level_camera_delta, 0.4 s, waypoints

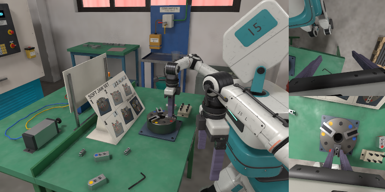R 137 583 1013, 1 100 0, 36 0 93, 24. L 190 469 513, 0 100 0, 2 0 -100, 128. Base. Camera 697, -1 42 91, 100 2 0

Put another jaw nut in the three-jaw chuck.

R499436500500500500500 L500500500
